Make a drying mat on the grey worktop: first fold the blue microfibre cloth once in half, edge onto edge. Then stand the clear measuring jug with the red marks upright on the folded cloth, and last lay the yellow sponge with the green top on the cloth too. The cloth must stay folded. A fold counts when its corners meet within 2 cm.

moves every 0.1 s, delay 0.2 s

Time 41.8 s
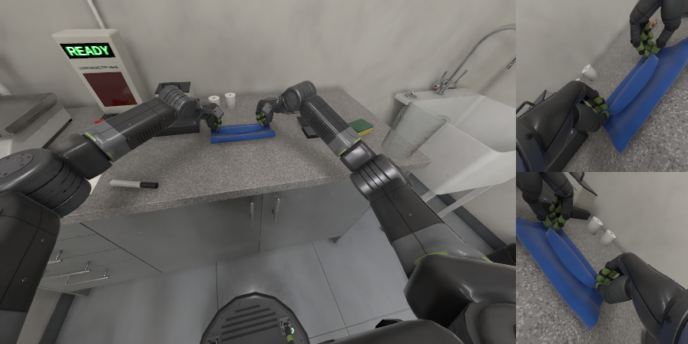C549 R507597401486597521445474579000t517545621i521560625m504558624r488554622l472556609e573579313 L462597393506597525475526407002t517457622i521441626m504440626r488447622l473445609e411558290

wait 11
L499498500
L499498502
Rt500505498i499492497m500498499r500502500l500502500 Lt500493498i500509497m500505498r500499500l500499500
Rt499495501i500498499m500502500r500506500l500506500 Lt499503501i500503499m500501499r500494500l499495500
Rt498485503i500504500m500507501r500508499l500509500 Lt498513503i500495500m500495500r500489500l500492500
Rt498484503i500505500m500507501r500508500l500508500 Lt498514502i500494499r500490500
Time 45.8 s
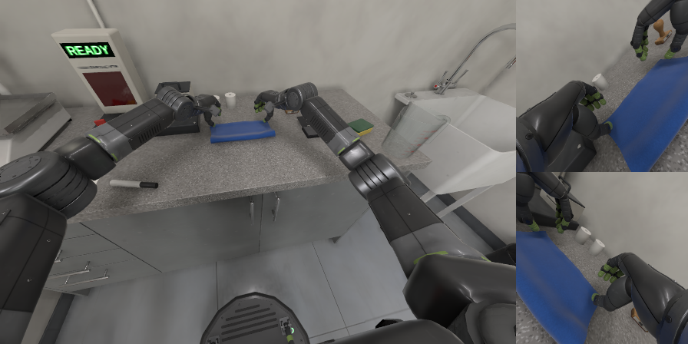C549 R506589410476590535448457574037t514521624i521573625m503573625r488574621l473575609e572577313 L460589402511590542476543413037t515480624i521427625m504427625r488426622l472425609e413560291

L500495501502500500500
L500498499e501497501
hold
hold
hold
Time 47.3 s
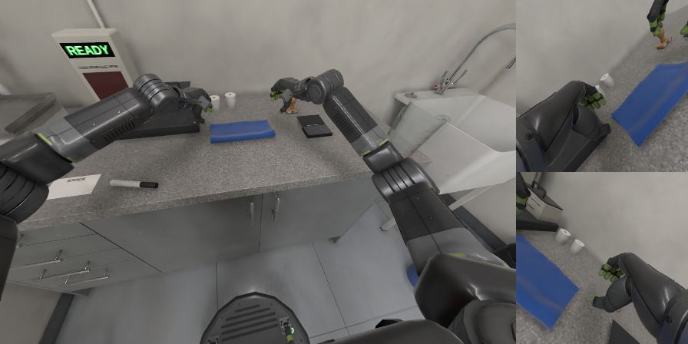C548 R525576403480589541462454580044t515517624i521576625m504576625r488576621l473578609e589577307 L454580383507593535482536409037t515480624i521427625m504427625r488426622l472425609e396553282

R546478478498511500500 L487485450490496501500
R547478477498511500500 L487484450491496501500
R548480476498511499500 L488485450491496502500e482483480
R547482476499510499500 L489486453491496502500
R548484476499510499500 L491488462492497501500
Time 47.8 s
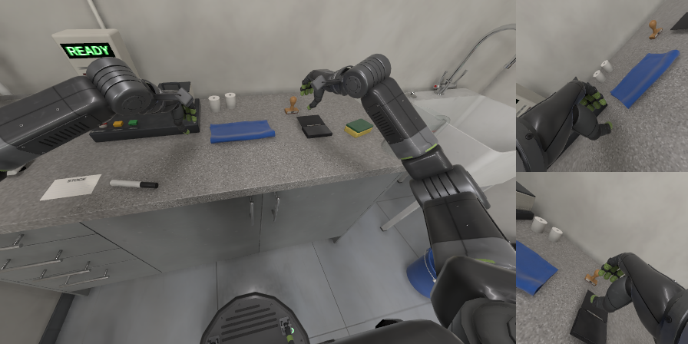C548 R549566392488590542477456587044t515517624i521576625m504576625r488576621l473578609e604574299 L448573358503598522488522403037t515480624i521427625m504427625r488426622l472425609e385547272

R548487477498511500500e530487474 L493492474494498500500
R549489477498512500500 L496496487
R548490477498511500500 L499498495
R549492476498511499500 L500498498
R549495475498511499500
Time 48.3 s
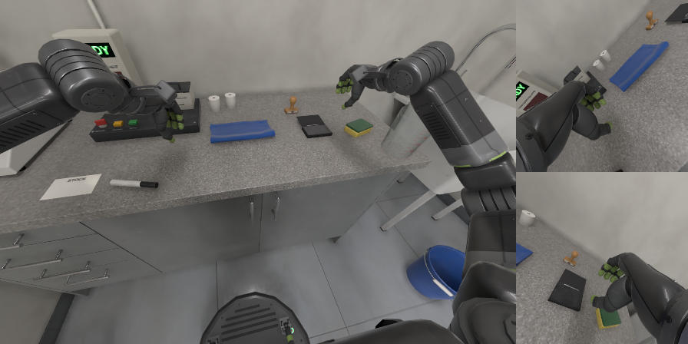C548 R574560380496591542494458591044t515517624i521576625m504576625r488576621l473578609e619568285 L445570347502599514491514401037t515480624i521427625m504427625r488426622l472425609e381543267

R550496475499512499500
R549498475498512500500 L499499499
R549498476498512500500
R550498475498512500500
R548498476499511499500
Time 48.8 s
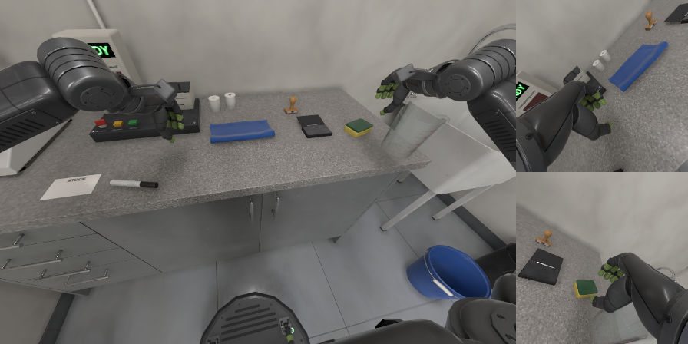C548 R599559368504592539513461591044t515517624i521576625m504576625r488576621l473578609e630558266 L445570347502599514491514401037t515480624i521427625m504427625r488426622l472425609e381543267

R546498477499510499500
R537498481499508500500
R526499486499506500500
R512499493499503500500
hold
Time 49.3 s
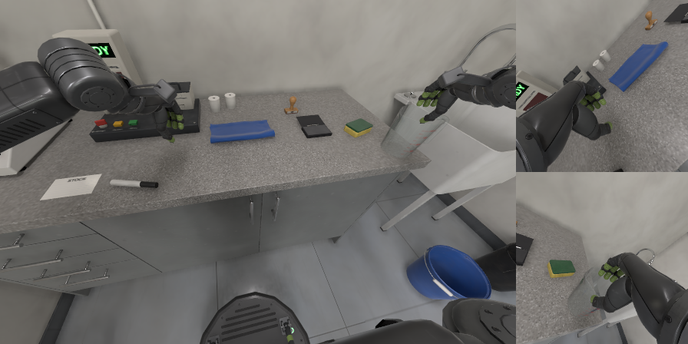C548 R619559359511593536526462589044t515517624i521576625m504576625r488576621l473578609e634543247 L445570347502599514491514401037t515480624i521427625m504427625r488426622l472425609e381543268

hold
hold
hold
hold
R499506499
R499513499
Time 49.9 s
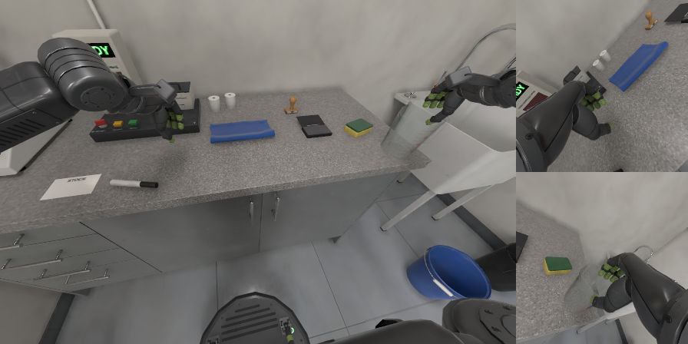C548 R621559358511593535527463589044t515517624i521576625m504576625r488576621l473578609e634542247 L445570347502599514491514401037t515480624i521427625m504427625r488426622l472425609e381543268

R499519499
R500519499
R500521499
R499520499t500504500i500498500m500497500r500497500l500497500
R499518499t500506500i500495500m500495500r500495500l500495500
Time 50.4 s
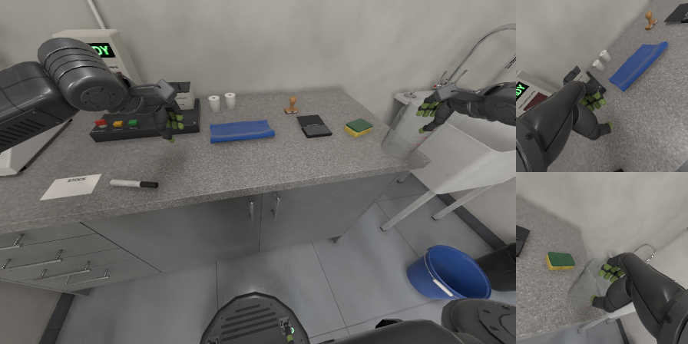C548 R621568358511593535527463589044t515517624i521576625m504576625r488576621l473578609e634541245 L445570347502599514491514401037t515480624i521427625m504427625r488426622l472425609e381543268

R499514499m500495500r500495500l500495500
R499508499t500505500i500495500m500495500r500495500l500495500
Rt500501500i500498500m500498500r500496500l500496500
Rt500506498i500497499r500496500l500496500
Rt501514496i500493498m500498499r500497500
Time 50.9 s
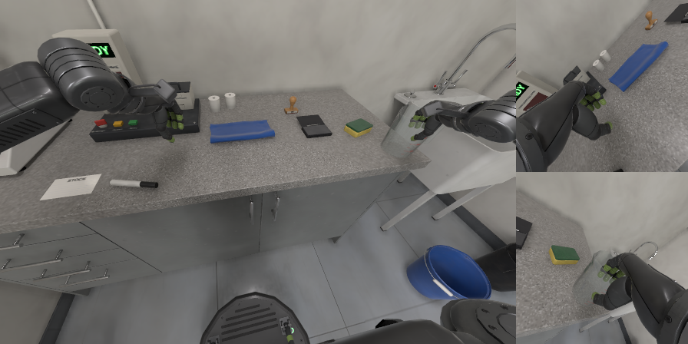C548 R621575358511593536527463589031t516524624i521570625m504569625r488569621l473571609e634540244 L445570347502599514491514401037t515480624i521427625m504427625r488426622l472425609e381543268

Rt502522493i500489497m500495498
Rt502524492i499487497m500492498r500498500l500498500
Rt501517493i499489497m500493498r500497500l500497500
Rt501511496i500490498m500494499r500496500l500495500
Rt501511496i500488497m501495499r500495500l500498500
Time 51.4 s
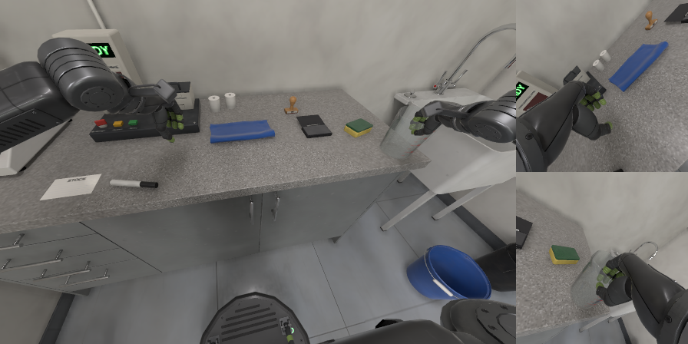C548 R621575358511593535527463589001t517545618i520561623m504562623r488565621l472568609e634540244 L445570347502599514491514401037t515480624i521427625m504427625r488426622l472425609e381543268

R499497499t501512495i500488496r500496500l500498500
R500491499t501514494i499486495m500496499r500496500
R500483500m500497500r500497500
R499473500t500514494i500485495m500497500r500497500l500498500
R498469499t500515493i500484494e501508504
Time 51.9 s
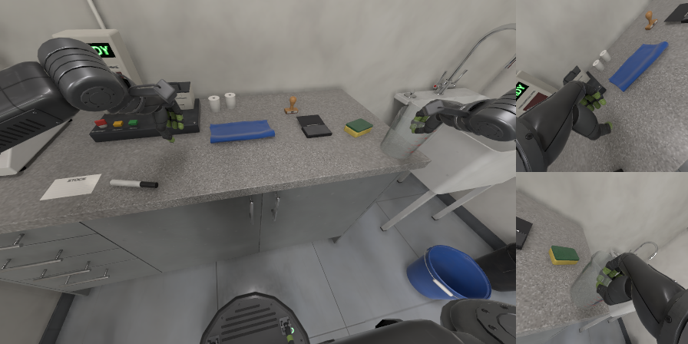C548 R621572358511593535527463589000t517546619i520560624m504557622r488559622l473566609e634540244 L445570347502599514491514401037t515480624i521427625m504427625r488426622l472425609e381543268

R499470498t500516493m500497499r500498500e501508504
R499478499i500484494m500496499e500505505
R500486499r500498500l499498500
Rt500517492i500483494r500496498
hold
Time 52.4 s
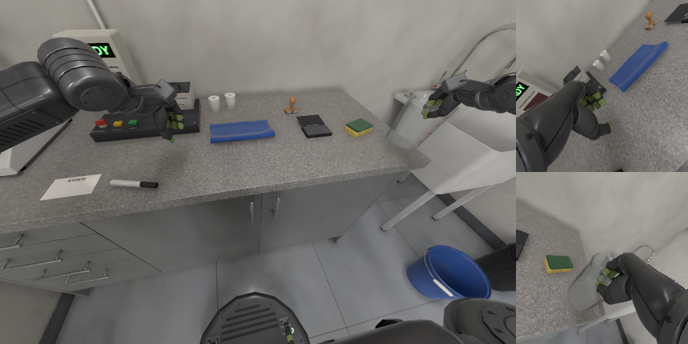C548 R621561358511593535527463589000t518545620i521560625m504556623r487557622l473565610e634542246 L445570347502599514491514401037t515480624i521427625m504427625r488426622l472425609e381543268

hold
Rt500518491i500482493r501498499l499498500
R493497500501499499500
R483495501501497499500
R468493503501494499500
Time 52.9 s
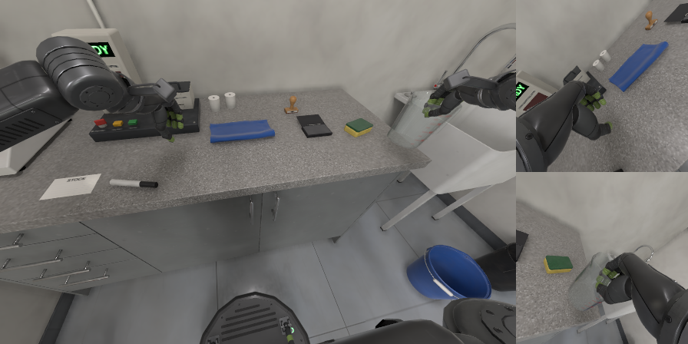C548 R620560358511593535527463589000t518545621i521559625m504555623r488555621l473563610e634543246 L445570347502599514491514401037t515480624i521427625m504427625r488426622l472425609e381543268

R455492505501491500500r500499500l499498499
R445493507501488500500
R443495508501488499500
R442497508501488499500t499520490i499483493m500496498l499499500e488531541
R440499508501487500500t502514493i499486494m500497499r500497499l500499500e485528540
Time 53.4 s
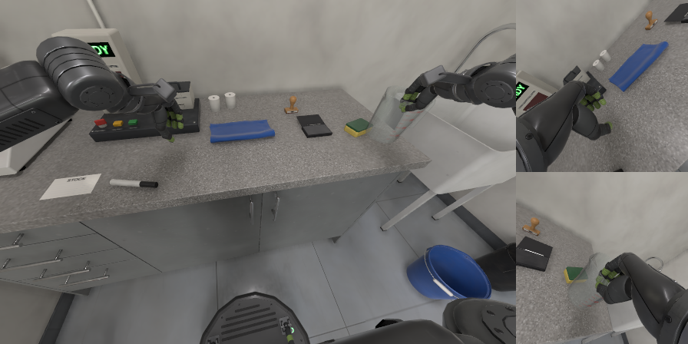C548 R599558361506592538513462591000t517550619i521556624m504554623r488555621l472562609e633553259 L445570347502599514491514401037t515480624i521427625m504427625r488426622l472425609e381543268

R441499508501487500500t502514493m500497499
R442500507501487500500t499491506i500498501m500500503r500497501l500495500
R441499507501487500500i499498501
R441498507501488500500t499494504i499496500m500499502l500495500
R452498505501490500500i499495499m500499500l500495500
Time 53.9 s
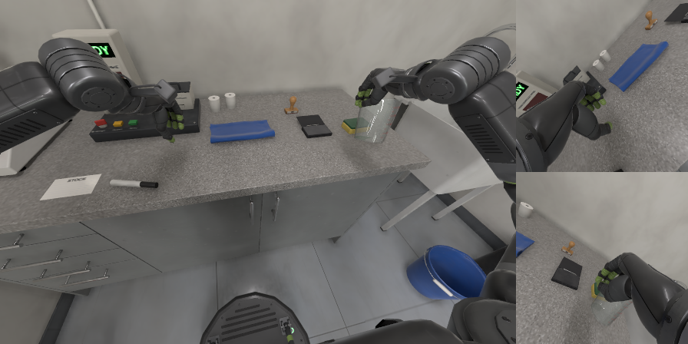C548 R569558366497592540492460591000t516545623i522556626m504553625r488552622l472558609e623566280 L445570347501599514491514401037t515480624i521427625m504427625r488426622l472425609e381543268

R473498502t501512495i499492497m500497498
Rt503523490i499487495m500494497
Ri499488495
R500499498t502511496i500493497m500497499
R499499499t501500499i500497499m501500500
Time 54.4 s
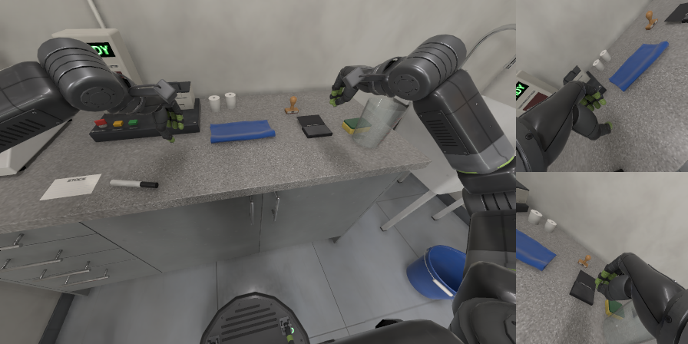C548 R557558368494591540484459590000t514547623i521554626m504551624r488551622l472553609e616568288 L445570347502599514491514401037t515480624i521427625m504427625r488426622l472425609e381543267

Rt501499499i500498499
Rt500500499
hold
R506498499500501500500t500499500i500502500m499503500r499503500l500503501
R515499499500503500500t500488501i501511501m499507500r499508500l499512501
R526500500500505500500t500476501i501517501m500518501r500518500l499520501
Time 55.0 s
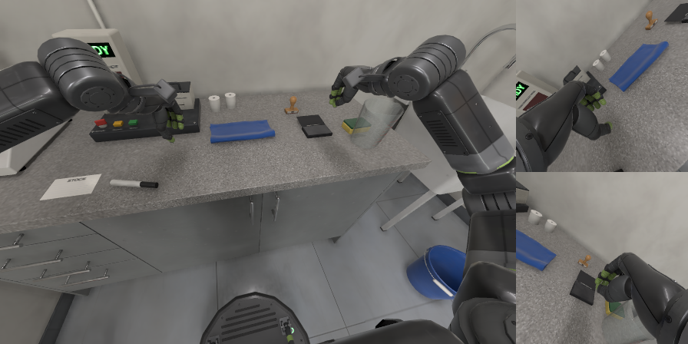C548 R557558368494591540484460590000t515543623i521554625m505551625r488551622l472553609e617568288 L445570347502599514491514401037t515480624i521427625m504427625r488426622l472425609e381543267

R534500500499507500500t500476501i500518500m500521501r500521500l500519500
R539500500499508500500i500513499r500515500l501510499
R540500500499508500500t500494500i499507499m500508500r500509500l501507499
R541501501499508500500
R541500501499508500500
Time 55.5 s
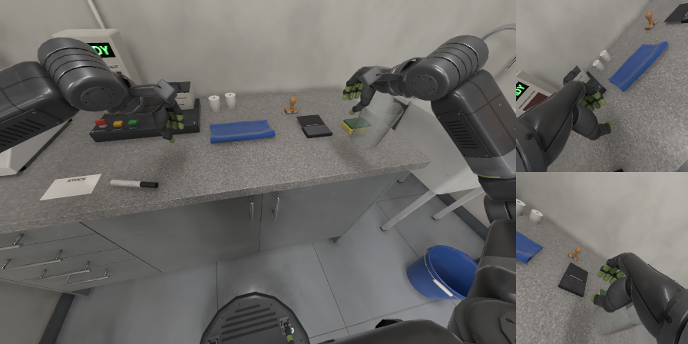C548 R572559368498592539494460592042t515518624i522575625m504574625r487574622l472575610e623566279 L445570347502599514491514401037t515480624i521427625m504427625r488426622l472425609e381543267

R540500501499508500500
R539500500499508500500
R536500500500507500500
R529500500500506500500
R518499499
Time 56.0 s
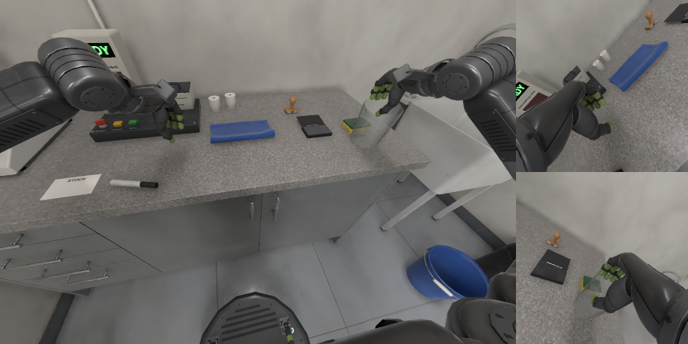C548 R593560369503593538507462592044t515517624i521577625m504576625r487577622l472578609e629561269 L445570347502599514491514401037t515480624i521427625m504427625r488426622l472425609e381543268

hold
hold
hold
hold
R500500499
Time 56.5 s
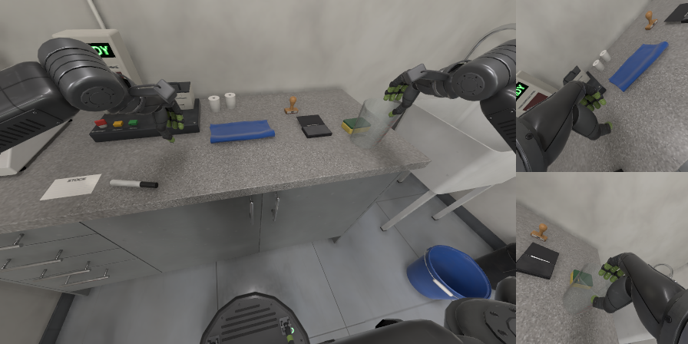C548 R599560369504593537510462592044t515517624i521577625m504576625r487577622l472578609e630560267 L445570347502599514491514401037t515480624i521427625m504427625r488426622l472425609e381543268

R500506499
R499514499
R498519498
R499521498
R499522498
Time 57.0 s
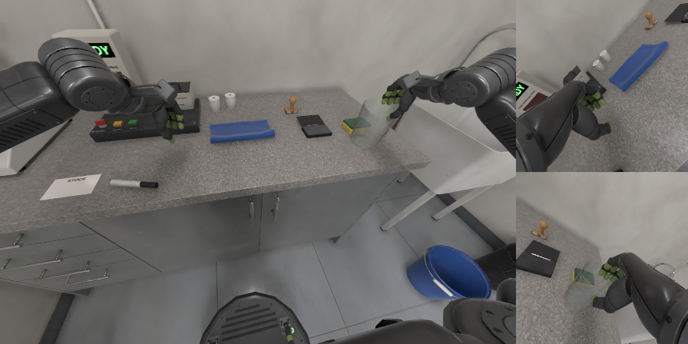C548 R599565369504593537510462592044t515517624i521577625m504576625r487577622l472578609e631559265 L445570347502599514491514401037t515480624i521427625m504427625r488426622l472425609e381543268

R499521499t500504500i500498500m500497500r500497500l500498500
R499518499t500506500i500492500m500495500r500494500l500496500
R499515499i500496500m500495500l500496500
R499509499t500504500i500496500m500495500r500494500l500496500
Rt500504500i500496500m500496500l500496500
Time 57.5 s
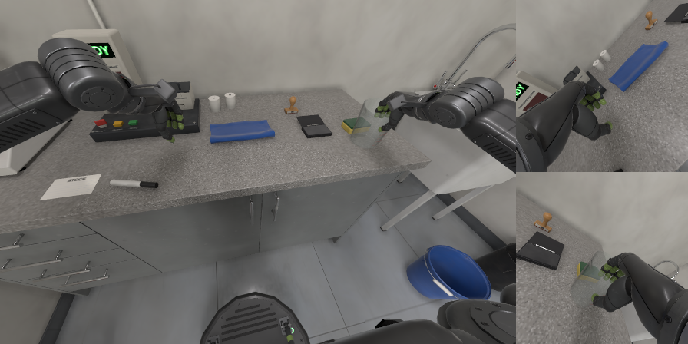C548 R599575369504593537510462592034t515522624i521571625m504571625r487572622l472575609e632556261 L445570347502599514491514401037t515480624i521427625m504427625r488426622l472425609e381543268

Rt501500500i500501500m500499500l500496500
Rt501507499i500497500m500498500r500496500l500494500
Rt500501500i500499500m500497500l500498500
Rt500503500i500496500m500495500r500494500l500501500
Rt499502501i500496501m500495500r500494500
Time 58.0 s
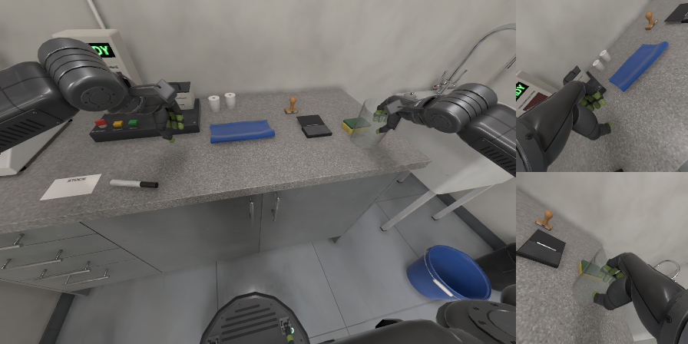C548 R599576369504593538510462592025t516528624i521568625m504567625r487566622l472569609e632556260 L445570347502599514491514401037t515480624i521427625m504427625r488426622l472425609e381543268

Rt500503500i500496500m500495500r500494500
Rt500504500i500495500m500495500r500494500
Rt500505500i500498500m500495500r500494500
Rm500495500r500494499
Rt500504500m500494500r500499499
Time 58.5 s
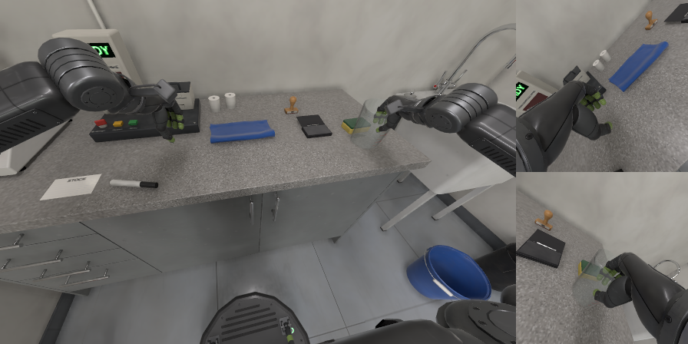C548 R599576369504593538510462592014t515532624i521563626m504559626r487557622l472571609e632556260 L445570347502599514491514401037t515480624i521427625m504427625r488426622l472425609e381543268

Rt500505500m500494500
Rt500505500m500495500
Rt500505500m500499500
Rt500505500m500500499
Rt500505498i500496499m500497498
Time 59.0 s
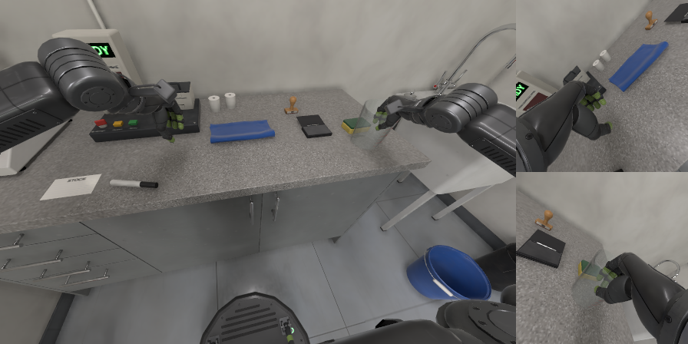C548 R599576369504593538510462592005t515538625i521563626m504552626r487556621l472571609e632556260 L445570347502599514491514401037t515480624i521427625m504427625r488426622l472425609e381543268

Rt501514494i500491497m500493497r500499500l500499500
Rt501515494i500490497m500492497r500498499
R499497499t501515493i500492497m501492496
R499489498t501517492i499491497m501491496r500498499l500498500
R499480499
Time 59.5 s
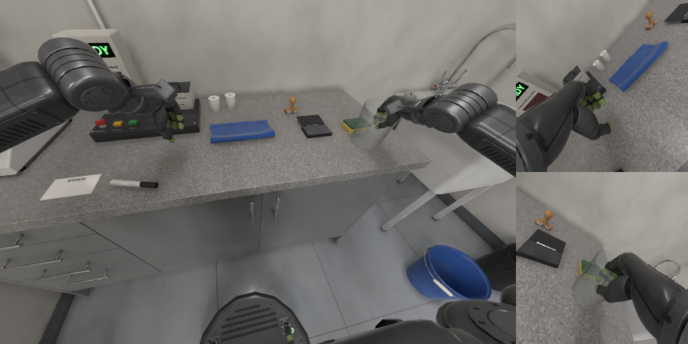C548 R599576369504593537510462592000t516541624i521558624m503552626r487554621l472570609e632556260 L445570347502599514491514401037t515480624i521427625m504427625r488426622l472425609e381543268

R499471499
R499467499t501517493l501498500
R499468498
R499474498t501520491i500490496m501491495l501498500
R499484499t502523490i500488496
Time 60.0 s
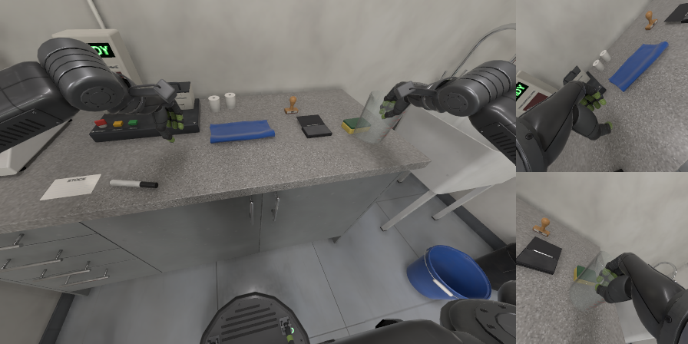C548 R599564369504593537510463592000t516542623i520558625m503551626r487554620l472568609e631559265 L445570347502599514491514401037t515480624i521427625m504427625r488426622l472425609e381543267

Rt502525488i500487495m502490494r501498500l500498499
hold
Rt501525488i500486494m502489494
Rr500498499
R495497499
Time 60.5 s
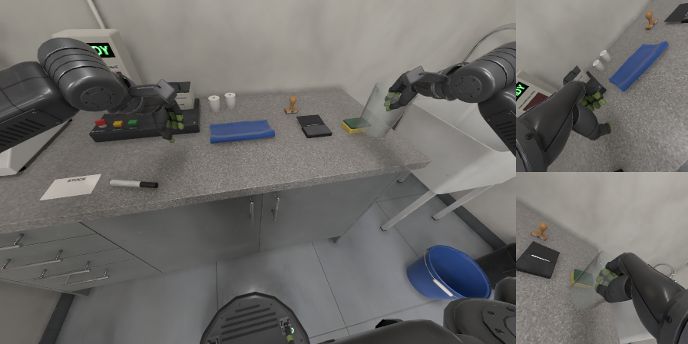C548 R599561369504593537510463592000t517542623i520558625m505551626r488553621l472565609e630560267 L445570347502599514491514401037t515480624i521427625m504427625r488426622l472425609e381543267

R489497499501499499500
R480498500501496499500e496504509
R471499501501494500500e493506514
R460498502501492500500e490511519
R453497503501490500500
